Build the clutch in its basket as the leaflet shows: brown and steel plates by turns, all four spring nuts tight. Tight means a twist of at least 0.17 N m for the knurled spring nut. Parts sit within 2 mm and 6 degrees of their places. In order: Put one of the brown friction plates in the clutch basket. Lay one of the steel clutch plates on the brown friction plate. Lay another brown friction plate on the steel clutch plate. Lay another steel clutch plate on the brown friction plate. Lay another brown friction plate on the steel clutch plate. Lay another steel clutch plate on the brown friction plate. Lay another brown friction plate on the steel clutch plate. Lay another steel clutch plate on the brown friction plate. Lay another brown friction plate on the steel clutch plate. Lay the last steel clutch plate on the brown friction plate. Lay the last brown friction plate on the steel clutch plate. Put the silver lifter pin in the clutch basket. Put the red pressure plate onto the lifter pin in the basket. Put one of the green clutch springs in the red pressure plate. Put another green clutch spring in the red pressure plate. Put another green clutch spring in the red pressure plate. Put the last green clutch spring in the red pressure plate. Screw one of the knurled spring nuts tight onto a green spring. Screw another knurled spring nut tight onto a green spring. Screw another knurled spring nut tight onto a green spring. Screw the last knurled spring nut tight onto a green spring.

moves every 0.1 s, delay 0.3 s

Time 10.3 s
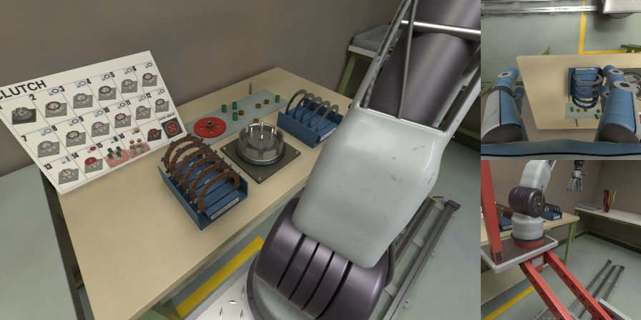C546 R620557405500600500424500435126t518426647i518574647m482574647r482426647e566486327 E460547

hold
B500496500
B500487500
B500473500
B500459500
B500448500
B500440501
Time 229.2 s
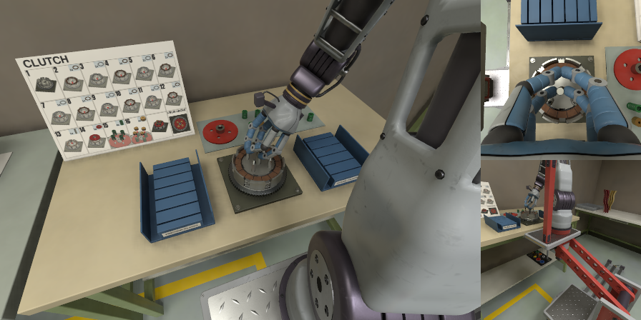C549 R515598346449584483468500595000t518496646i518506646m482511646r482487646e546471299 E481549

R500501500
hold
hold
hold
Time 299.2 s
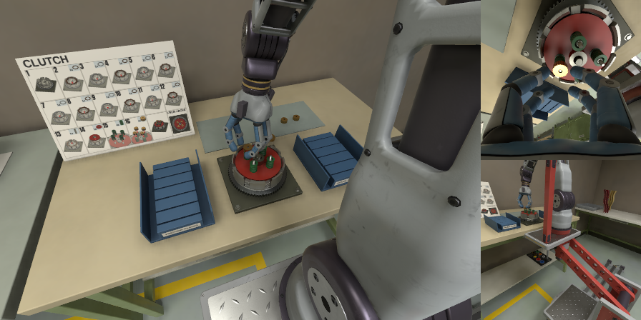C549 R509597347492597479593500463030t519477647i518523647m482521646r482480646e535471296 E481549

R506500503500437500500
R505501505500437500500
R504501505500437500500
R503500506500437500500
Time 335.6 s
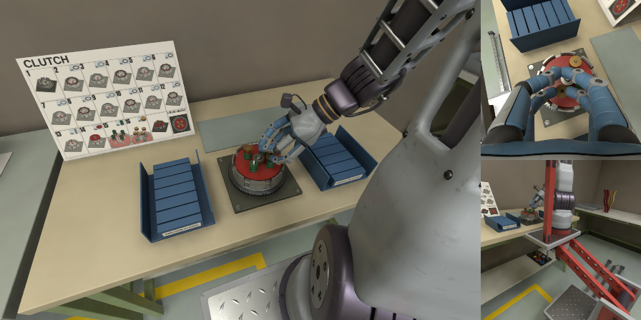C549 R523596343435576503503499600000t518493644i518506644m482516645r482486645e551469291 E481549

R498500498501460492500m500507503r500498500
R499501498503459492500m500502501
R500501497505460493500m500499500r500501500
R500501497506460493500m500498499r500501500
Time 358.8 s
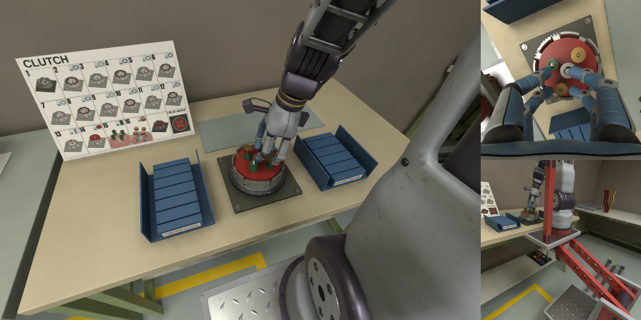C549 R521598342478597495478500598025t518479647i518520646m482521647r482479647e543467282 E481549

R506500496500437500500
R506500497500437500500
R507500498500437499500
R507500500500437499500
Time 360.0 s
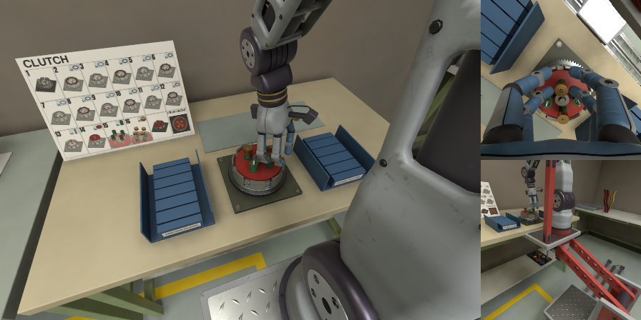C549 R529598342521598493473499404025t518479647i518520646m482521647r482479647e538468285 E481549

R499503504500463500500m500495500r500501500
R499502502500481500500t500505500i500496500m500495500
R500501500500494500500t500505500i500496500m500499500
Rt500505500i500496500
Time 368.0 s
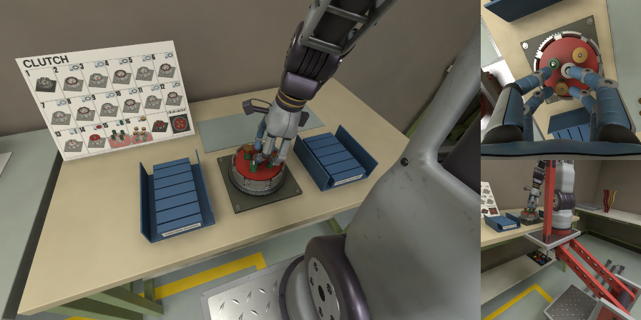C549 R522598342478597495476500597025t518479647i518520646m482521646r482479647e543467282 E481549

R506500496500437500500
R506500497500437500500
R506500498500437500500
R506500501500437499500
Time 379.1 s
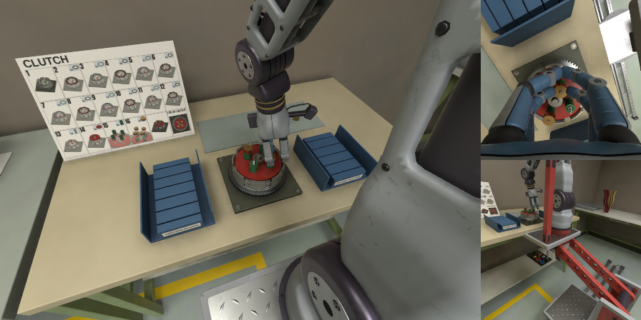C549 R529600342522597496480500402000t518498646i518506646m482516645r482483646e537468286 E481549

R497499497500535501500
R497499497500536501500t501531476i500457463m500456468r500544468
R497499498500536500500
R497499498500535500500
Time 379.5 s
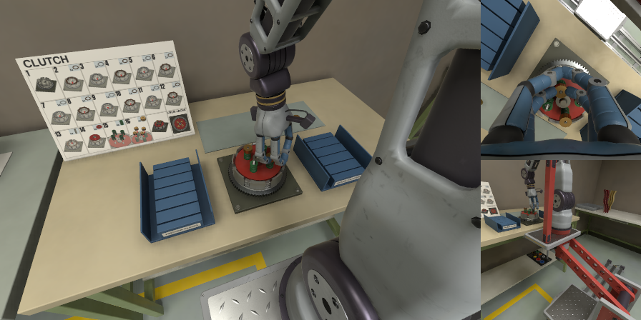C549 R528600341518597486436500423000t518499645i518506646m482514645r482485645e537469289 E481549

R496499499500535500500t500531476
R496499499500536500500
R496499500500536500500
R496499500500536501500
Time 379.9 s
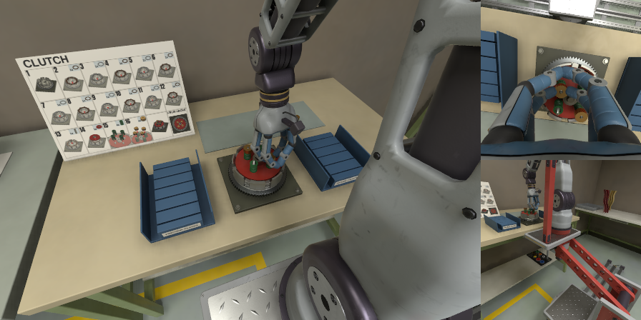C549 R527600339508597479407500463000t519498645i518507646m482515645r482485645e538469291 E481549

R497499500500535501500
R497499501500535500500
R497499501500536500500m500454467
R497500502500536500500
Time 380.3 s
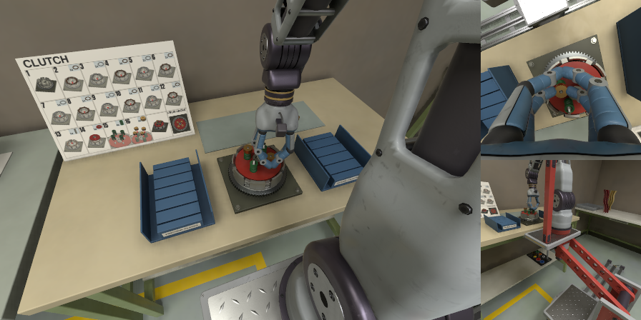C549 R525600339497597477401500513000t518498645i518507646m482516646r482484645e540469290 E481549

R497500502500536500500
R497500503500536499500
R498499502500531500500
R499499502500522500500
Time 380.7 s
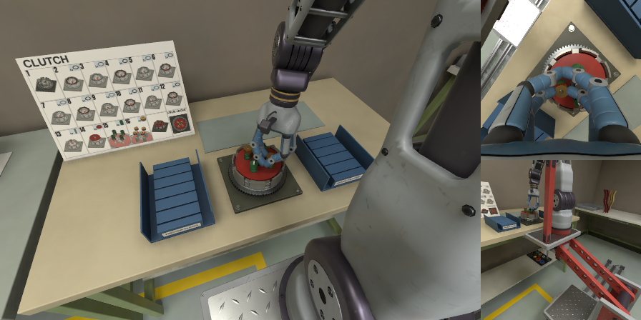C549 R523600340486597481419500558000t518498645i518507646m482517646r482484645e542468289 E481549

R500500501500515500500m500453466
R500500501500512499500
R500500501500512500500
R500500501500512500500
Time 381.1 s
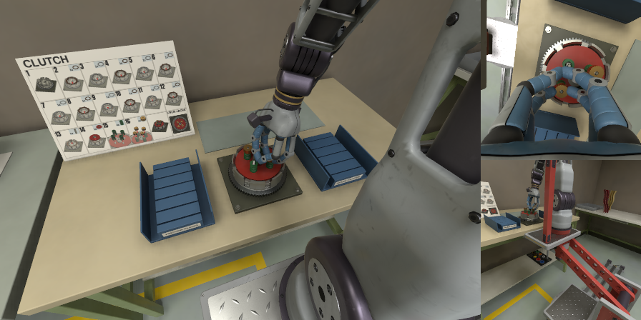C549 R522600341480597488446500584000t518498645i518507646m482517646r482484645e542468286 E481549

R500500500500496500500
hold
hold
hold
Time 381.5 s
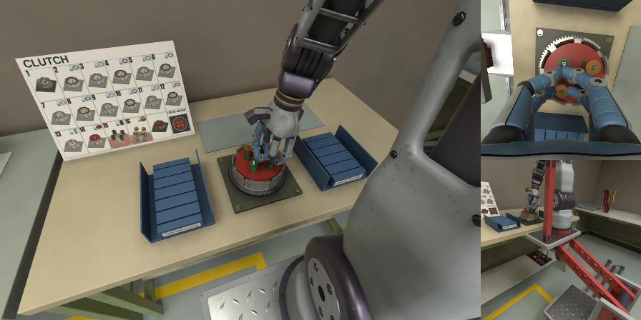C549 R521600342479597491459500591000t518498645i518507646m482517646r482484645e543468285 E481549

hold
Rt500528479i500458466m500456470r500543471
Rt500513490i500475483m500471484r500528485
Rt500490500i500502498m500494498r500505498
Rt500481502i500515501m500505501r500495501
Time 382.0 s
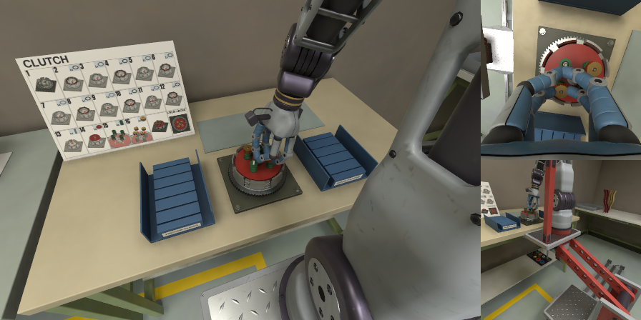C549 R521600341480597489452500588000t518498645i518507646m482517646r482484645e542468286 E481549

Rm500505501r500495501
Rm500505501r500495501
Rm500503500
Rm500501500r500499500
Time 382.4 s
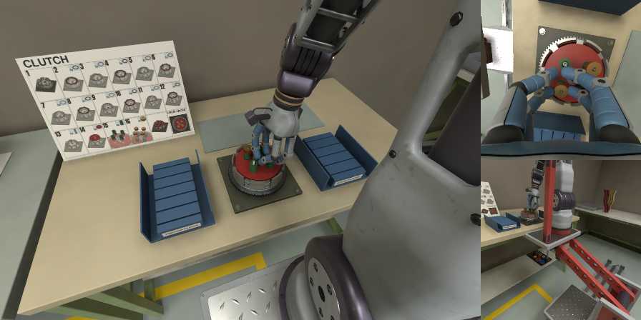C549 R521599341480597489452500588018t518482646i518516646m482520647r482480646e542468286 E481549

R500499499500498500500m500499500
R501497499500493500500m500499500r500501500
R501496498500482500500
R502497498500466500500
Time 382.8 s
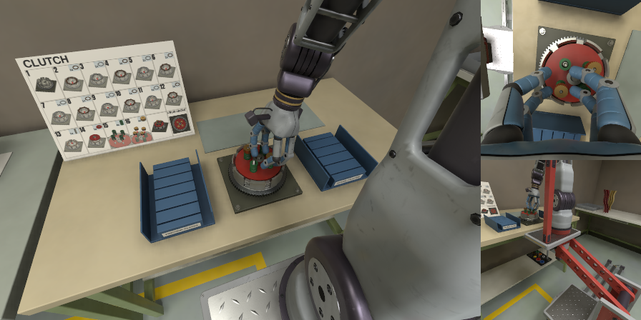C549 R521599341480597489451500587027t518479647i518521647m482522647r482478647e542468286 E481549

R503499497500454500500
R505500497500447500500
R505501497500445500500
R506502498499446499500
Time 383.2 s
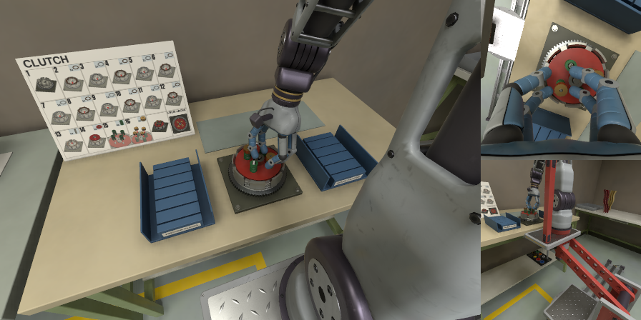C549 R522598340486597482420500560027t518479647i518521647m482522647r482478647e541468288 E481549

R505503499499454499500
R504502500500466500500
R503502500500478500500t500504500i500497500m500496500r500504500
R501501500500490500500t500506500i500495500m500495500r500505500
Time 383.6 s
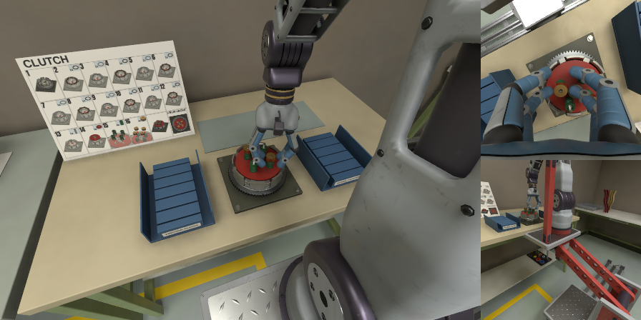C549 R525599339502597477400500492027t518479647i518521647m482522647r482478647e539469291 E481549

Rt500506500i500495500m500495500r500506500
R500500500t500506500i500495500m500494500r500501500
Rt500506500i500495500m500499500
Rt500506499i500495500
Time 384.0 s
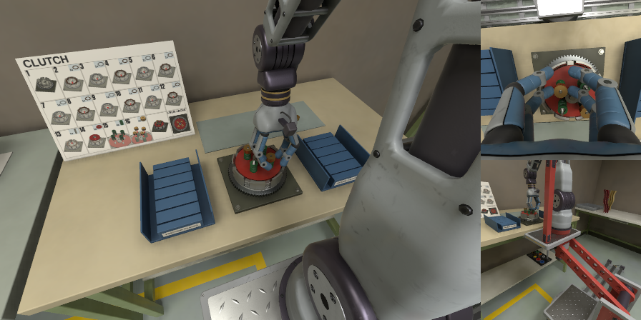C549 R526599339506597478404500472020t518483647i518518647m482518647r482480647e538469291 E481549

Rt500506500i500495500
Rt500506500i500495500m500499499r500501499
Rt500505500i500495500
Ri500494500
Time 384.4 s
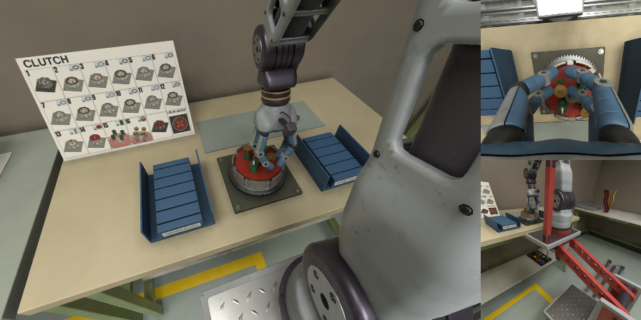C549 R526599339506597478404500473006t518491647i518512647m482518647r482480647e538469291 E481549

Ri500494500
Rt500508496i500488494m500487495r500513496
Rt500520488i500473482m500470485r500530486
Rt500531478i500459467m500456471r500544472
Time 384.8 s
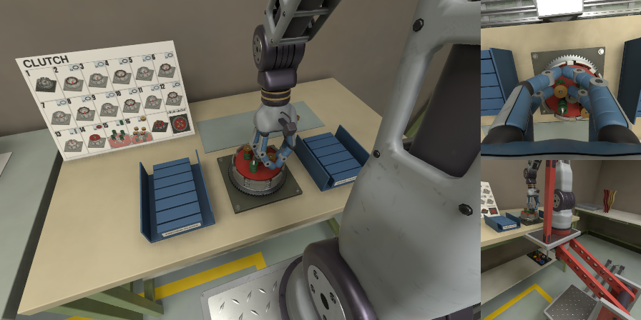C549 R526600339506597478404500473000t518494647i518508648m482518647r482480647e538469291 E481549

Rt500533475i500456462m500453466r500548466
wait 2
R500499500500504500500
R499499500500509500500
R499499500500512500500
R499499500500512500500
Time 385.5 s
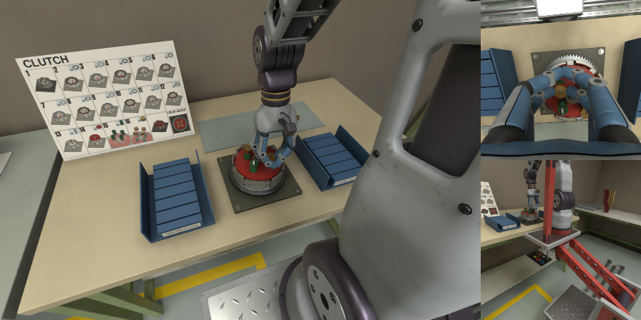C549 R526600339506597477404500473000t518497645i518506646m482516646r482483646e538469291 E481549

R499498500501512500500m500453466
R500500500500500500500
hold
hold
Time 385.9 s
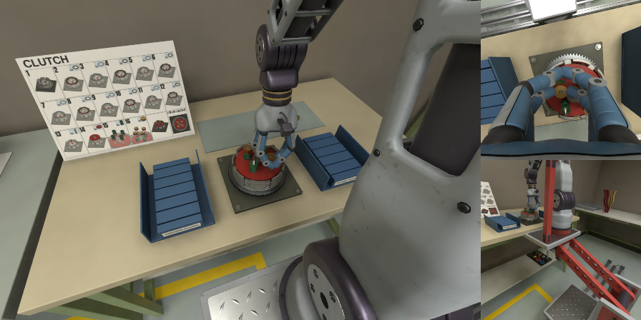C549 R526600339503597477401500486000t518497645i518506646m482516646r482483646e539469292 E481549

hold
hold
R500500500500501500500
R500500500500504500500
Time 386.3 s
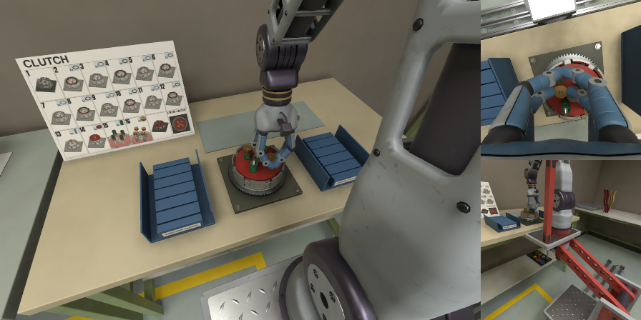C549 R526600339503597476401500486000t518497645i518506646m482516646r482483646e539469292 E481549

R500499500500507500500
R499500500500509500500
R499500500500509500500
R500499500500508500500
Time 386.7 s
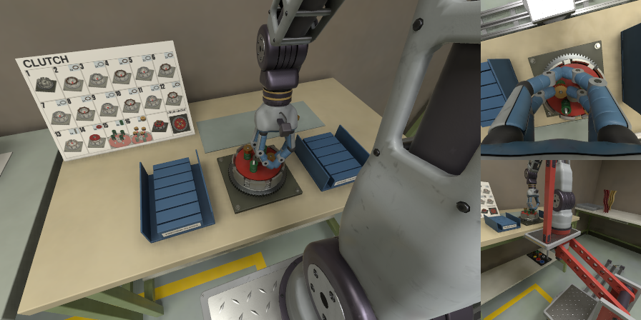C549 R525600339502597476400500490000t518497645i518506646m482516646r482483646e539469292 E481549

R500499500500507500500
hold
hold
hold
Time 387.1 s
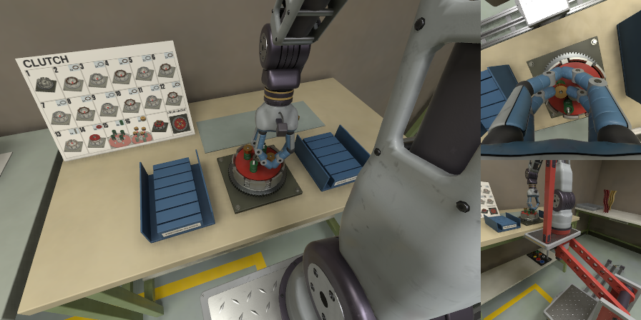C549 R525600339500597476400500500000t518497645i518506646m482516646r482483646e539469292 E481549

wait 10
Rt501528480i500460468m500456470r500543471
Rt501510492i500479486m500473486r500526487
Rt500488500i500506498m500497498r500503498
Rt500480502i500517501m500507501r500494501
Rt500483502m500507500r500493501
Rm500506500r500493501
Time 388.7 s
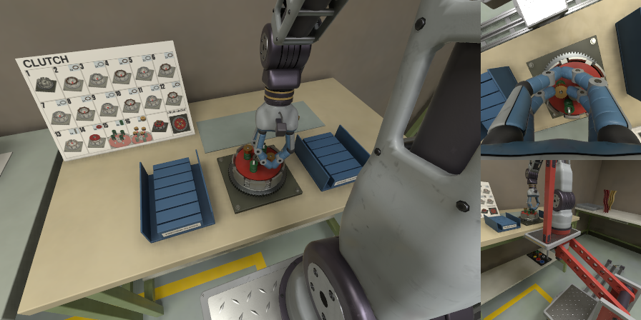C549 R525600339500597476400500501000t519494644i518505644m482517646r482483646e539469292 E481549

Rm500503500r500497500
Rm500501500
R500497501m500499500r500501500
R500492503501499500500
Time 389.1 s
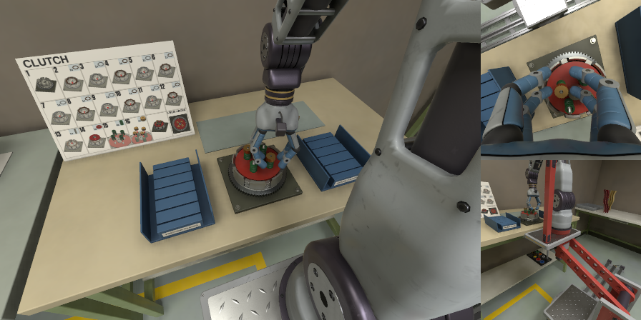C549 R525599339500597476400500502029t518477646i518522646m482524646r482476647e539469291 E481549

R502488512503495500500t500498500i500502500m500501500r500499500
R505488525505490501500
R509491538507485501500i500502500
R513494547509480501500
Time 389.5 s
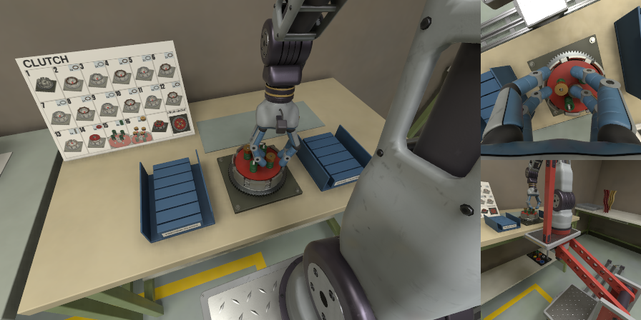C549 R525597341500598478400500499030t518477646i518523647m482523646r482477647e540469290 E481549

R514497553511477502500
R515500556512476503500
R515503555511477504500
R515507553511478504500
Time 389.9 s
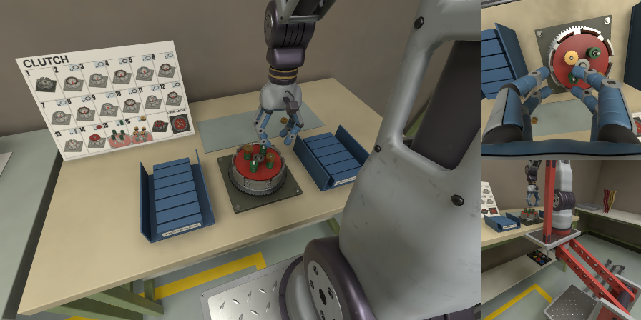C549 R530594359502599489403499474034t518475646i518525647m482525646r482475646e540470295 E481549

R514512551510480505500
R513518548508482505500
R512523547507484504500
R511525545506485504500
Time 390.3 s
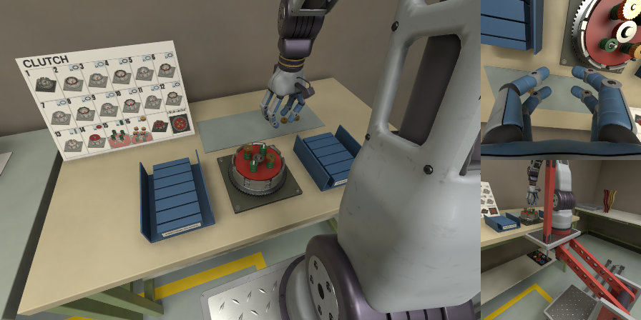C549 R535596381497600504416499446034t518475646i518525647m482525646r482475646e542474306 E481549

R511526544506486505500
R511526544506487505500
R511523540505488504500
R509518531504490503500
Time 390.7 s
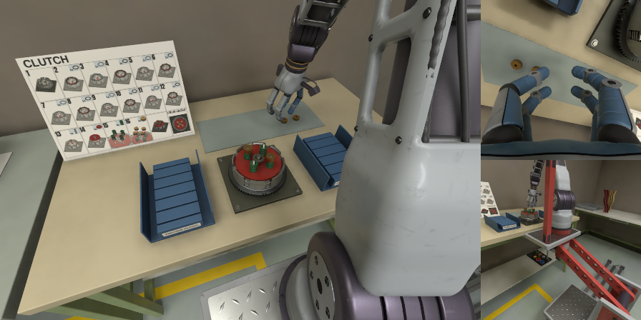C549 R540606400489599509430499429034t518475646i518525647m482525646r482475646e546482322 E481549

R506512519503494502500
R503505509
R501500503501499501500
hold
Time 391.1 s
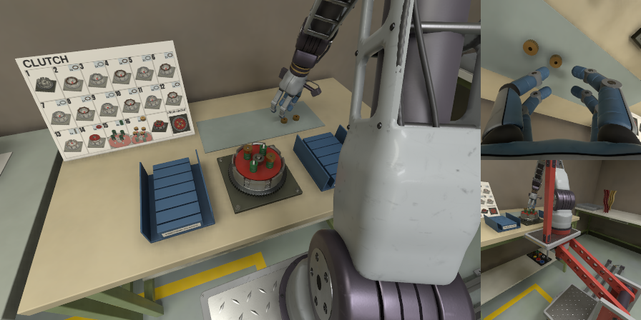C549 R543614413483598513440500420034t518475646i518525647m482525646r482475646e549491333 E481549

R500500500
hold
hold
R500504500
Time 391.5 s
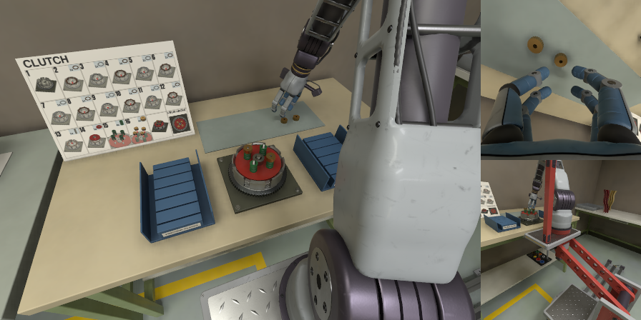C549 R543614414482597513441500419034t518475646i518525647m482525646r482475646e550491334 E481549

R499509500
R499515499
R500518499
R501517500
R500513500
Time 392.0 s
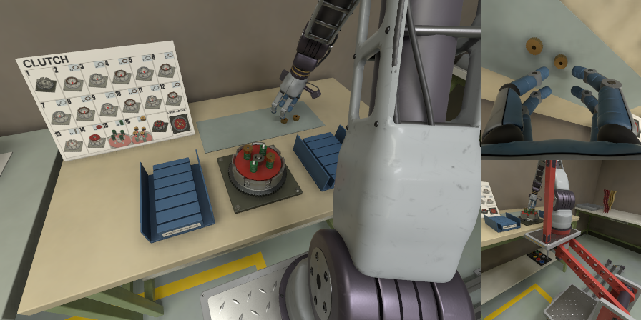C549 R543617414482597513441500419034t518475646i518525647m482525646r482475646e550492335 E481549

R500507500
hold
hold
Rt500501500i500498500m500499500r500501500
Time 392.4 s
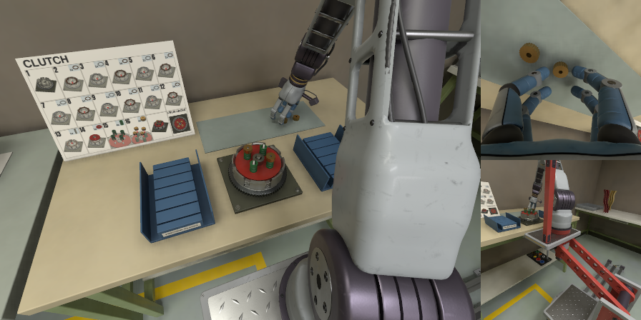C549 R543622413482597513441500419034t518475646i518525647m482525646r482475646e550495338 E481549

Rt500505500i500495500m500495500r500505500
Rt500508500i500491500m500492500r500508500
Ri500495500m500490500
Rt500505500i500495500m500495500
Rt500501500i500499500
Rt500506497i500490496m500493497r500508497
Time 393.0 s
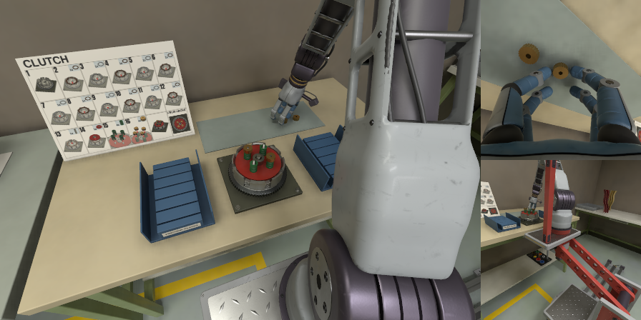C549 R543622413482597513441500419023t518481647i518519647m482520647r482480646e550495338 E481549

Rt500512495i500481492m500485493r500516493
Rt500516493i500476489m500480490r500521490
Ri500477490m500485493r500515493
Rt500517493i500477490
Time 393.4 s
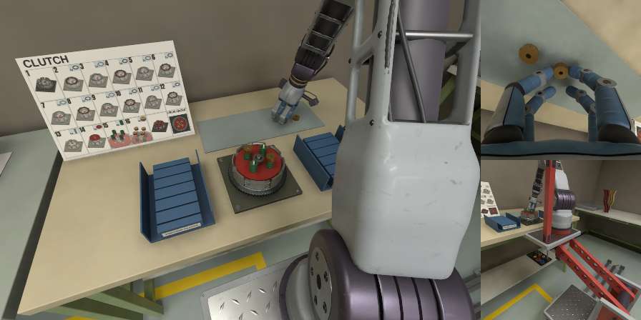C549 R543622413482597513441500419021t518482647i518519647m482515646r482484646e550495338 E481549

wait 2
R499494499
R498487497
R496478490500499499500
R493474482500497499500
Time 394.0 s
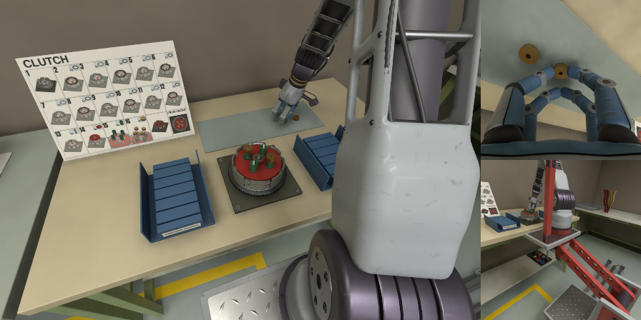C549 R543622413482597513441500419018t518483646i518517646m482505642r482494642e550495338 E481549

R488469473500495500500
R484469466500494500500
R482468461500494500500
R481468459499494500500
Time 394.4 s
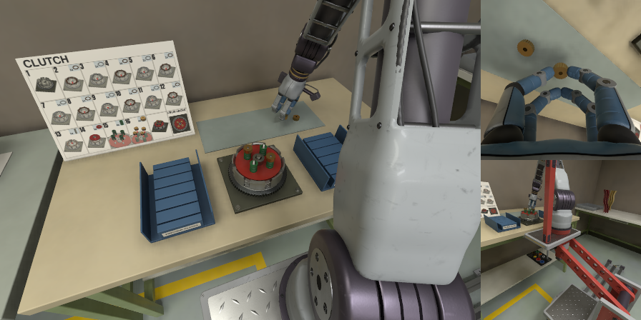C549 R541613408482598513443501418018t518483646i518517646m482505642r482494642e549490332 E481549

R482469459499494500500
R482473459499493500500
R480481456500493501500
R477488453500492501500
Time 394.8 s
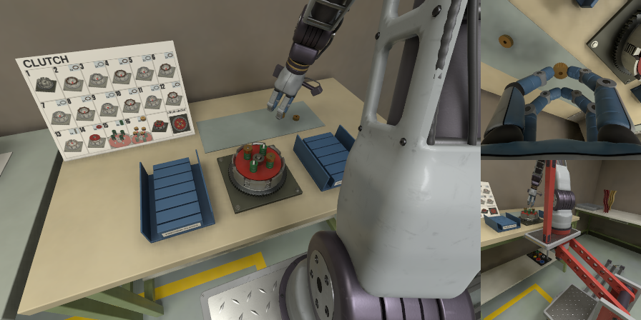C549 R533599391481598511451501413018t518483646i518517646m482505642r482494642e545476312 E481549

R476494451499492500500
R476498451499492500500
R477500451499492500500
R478500451499492500500
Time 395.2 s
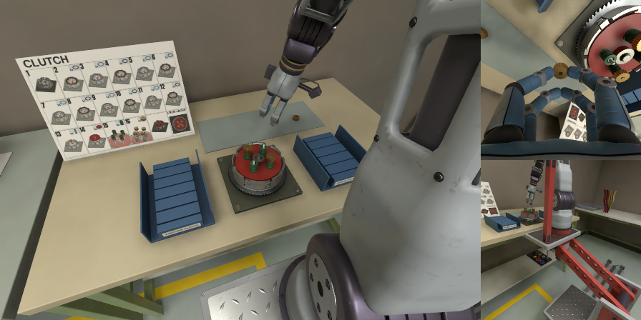C549 R524593372480597510461501408018t518483646i518517646m482505642r482494642e543470295 E481549

R478501454499493500500
R478501457500493501500
R483502465500494501500
R489501474499496500500
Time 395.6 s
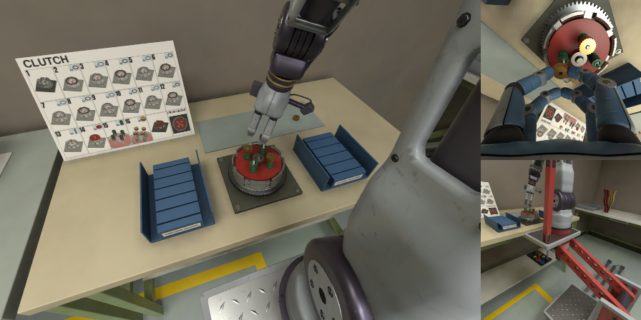C549 R515593352479598507470501404018t518483646i518517646m482505642r482494642e542467281 E481549

R494501486499498500500
hold
hold
R500499500
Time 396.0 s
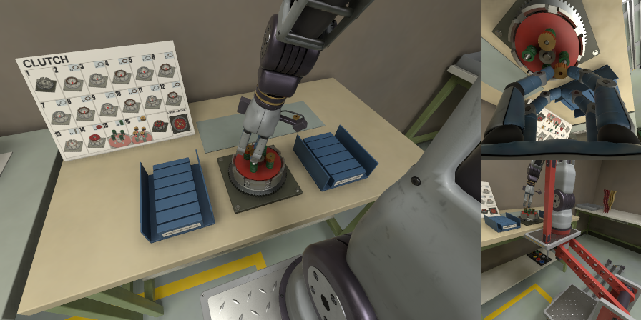C549 R510594341479598506476500403018t518483646i518517646m482505642r482494642e543466273 E481549

hold
hold
hold
R501503500
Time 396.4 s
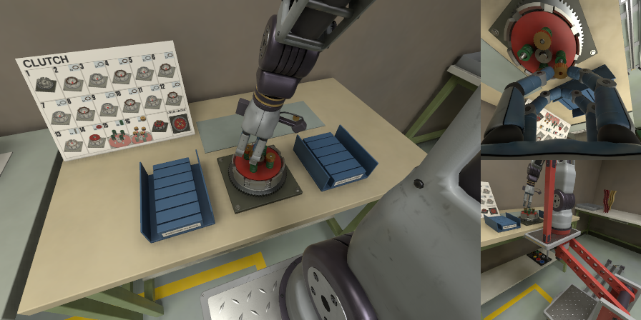C549 R510594341478597505476500403018t518483646i518517646m482505642r482494642e543466273 E481549

R502505500
R501506499
R500506499500499500500
R500506499
R500506500
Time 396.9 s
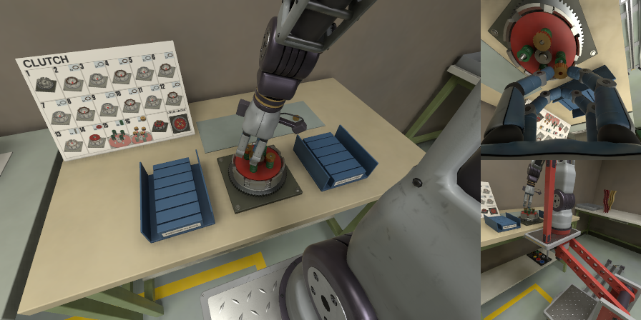C549 R510595341478597505476500403018t518483646i518517646m482505642r482494642e542466274 E481549

R500505500
R499505500
hold
hold
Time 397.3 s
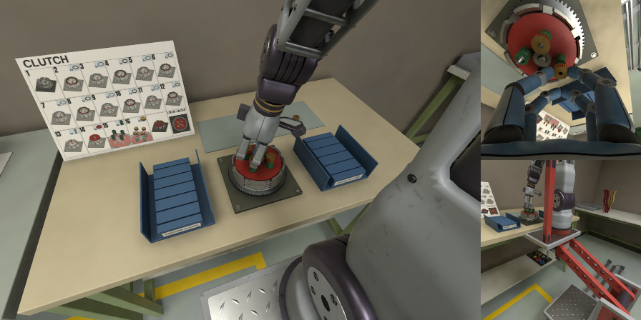C549 R510598340478597505477500403018t518483646i518517646m482505642r482494642e542466277 E481549

hold
R500501501500515500500t500524488i500468484m500480489r500520489
R500500503500530500500t500528486i500463479m500476485r500524485
R501500503500538500500i500462479m500475485r500525485
